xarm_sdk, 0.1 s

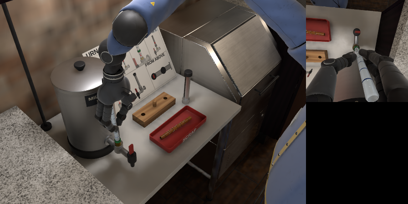R 681 195 192, 2 7 -100, 30 95 7, 3, tips 0 -12 176, 15 14 178, -15 15 178. Camera 264 761 891, 33 -67 -66, -90 -44 -1
arm.set_servo_cartesian([680.6, 194.8, 192.2, 176.1, 0.1, 162.6])
arm.set_gripper_position(19)
arm.move_thumb(0.0, -11.7, 175.8)
arm.move_index(15.2, 13.9, 177.5)
arm.move_middle(-15.2, 14.5, 177.8)

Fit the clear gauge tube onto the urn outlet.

arm.set_servo_cartesian([680.5, 195.0, 188.7, 176.1, 0.1, 162.6])
arm.set_gripper_position(0)
arm.move_thumb(0.0, -8.6, 175.1)
arm.move_index(15.2, 10.8, 176.3)
arm.move_middle(-15.2, 12.9, 177.3)
